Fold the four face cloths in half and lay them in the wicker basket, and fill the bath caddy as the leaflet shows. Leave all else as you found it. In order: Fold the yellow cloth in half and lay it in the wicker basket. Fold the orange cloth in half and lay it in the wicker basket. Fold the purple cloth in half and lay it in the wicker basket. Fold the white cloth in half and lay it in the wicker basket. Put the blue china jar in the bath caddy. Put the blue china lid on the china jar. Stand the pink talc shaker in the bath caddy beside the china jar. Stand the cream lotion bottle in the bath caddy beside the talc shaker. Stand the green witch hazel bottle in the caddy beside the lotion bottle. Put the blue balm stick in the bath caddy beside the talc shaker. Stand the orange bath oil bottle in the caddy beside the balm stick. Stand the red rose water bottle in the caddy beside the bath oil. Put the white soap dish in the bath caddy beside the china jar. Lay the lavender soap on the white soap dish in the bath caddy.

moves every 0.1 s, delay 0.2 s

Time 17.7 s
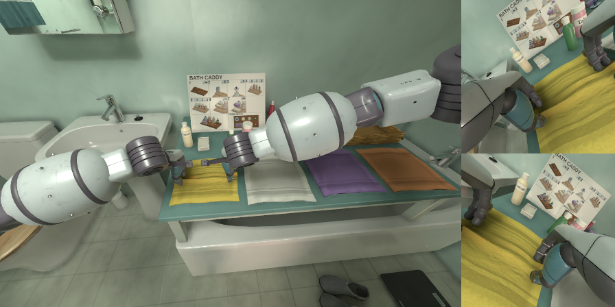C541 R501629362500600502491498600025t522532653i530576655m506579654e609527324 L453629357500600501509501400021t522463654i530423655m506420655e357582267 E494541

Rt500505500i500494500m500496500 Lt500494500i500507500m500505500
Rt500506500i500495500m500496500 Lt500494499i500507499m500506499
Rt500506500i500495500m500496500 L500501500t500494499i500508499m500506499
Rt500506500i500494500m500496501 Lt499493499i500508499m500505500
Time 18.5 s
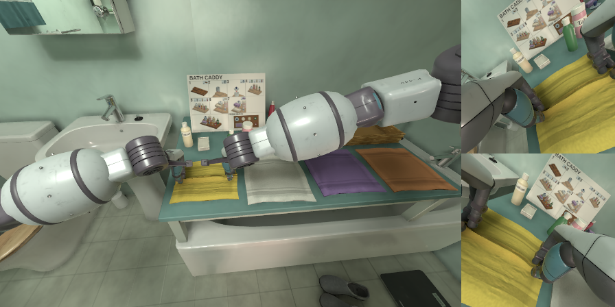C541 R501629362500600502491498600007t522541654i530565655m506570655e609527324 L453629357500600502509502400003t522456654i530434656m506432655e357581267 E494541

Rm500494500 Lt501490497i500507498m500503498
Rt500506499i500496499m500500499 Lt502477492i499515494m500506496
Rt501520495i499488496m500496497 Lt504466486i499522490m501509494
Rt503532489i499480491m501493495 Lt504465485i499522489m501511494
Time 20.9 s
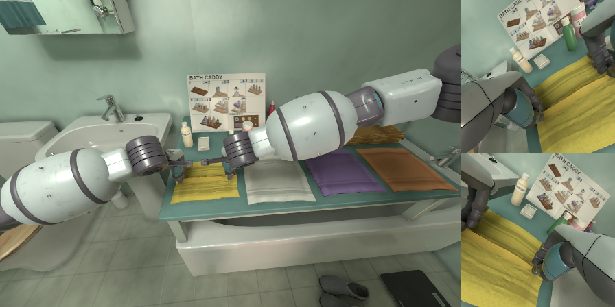C541 R501629362500600502491498600000t522545653i529564655m507562653e609526324 L453629357500600502509502400000t521455653i528435655m506436654e357581267 E494541

R501490499e503499498 L501490499
R501490499e503495498 L500490500e500495501
R500490500 L500490501e499497502
R500491499 L499491500e499498503
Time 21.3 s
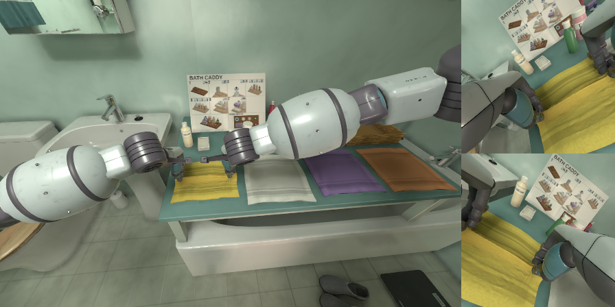C541 R501626362500600502491498600000t522545653i529564655m507562653e610526323 L453626357500600501509501400000t521455653i528435655m506436654e357580267 E494541

R500488500 L499489501e498495502
R500487500 L499488501
R501486501 L500487500
R501486501 L500486500
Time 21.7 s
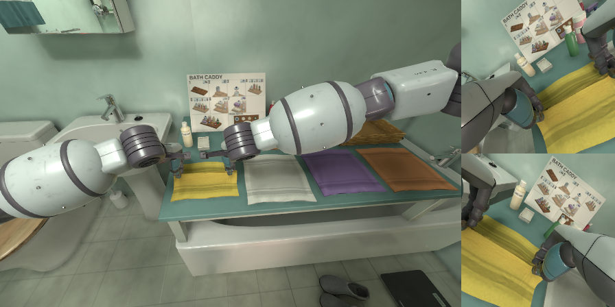C541 R501621361500600502491498600000t522545653i529564655m507562653e611523322 L453621357500600501509501400000t521455653i528435655m506436654e357578268 E494541

R501485500 L500484500
R501485499 L500484500
R501484499 L500483500
R501483499 L499482500
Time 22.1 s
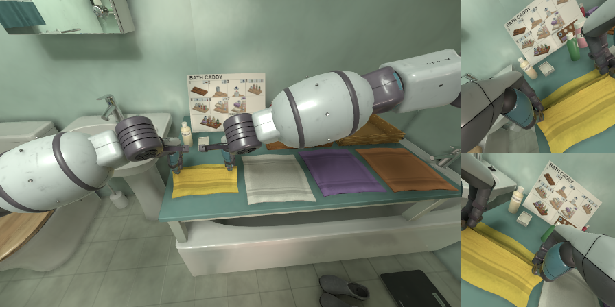C541 R501615361500600502491498600000t522545653i529564655m507562653e612519321 L452615357500600502509502400000t521455653i528435655m506436654e357576269 E494541

R501482500 L499482500
R501482500 L499483500
R500481500 L500483500e498489503
R500485500 L500485499
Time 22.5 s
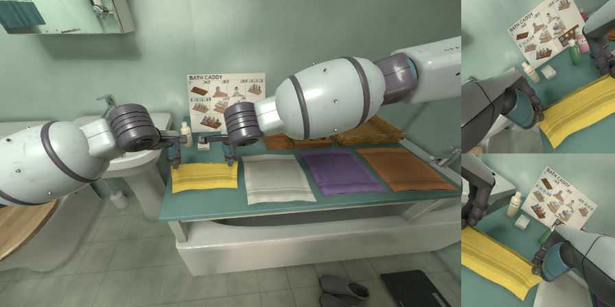C541 R502608361499600502491498600000t522545653i529564655m507562653e613515319 L452608357500600502509502400000t521455653i528435655m506436654e357573270 E494541

R501488501 L500488500
R501494501 L500494500
hold
hold
